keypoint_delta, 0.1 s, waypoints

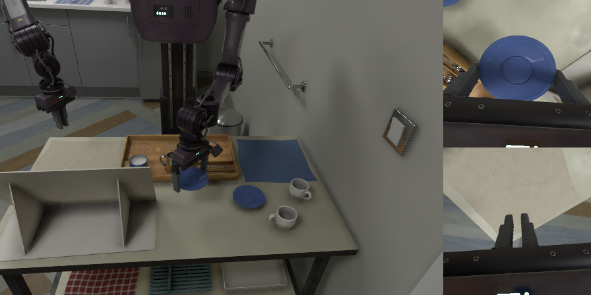R -497 594 914, 0 100 0, -41 0 -91, 11. L -50 649 735, 0 100 0, -62 0 -78, 108. Base. Camera 758, 4 58 81, 100 -7 0

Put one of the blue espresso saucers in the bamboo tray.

R500500500500500500500500500 L458496555503501505495500496 B500500500
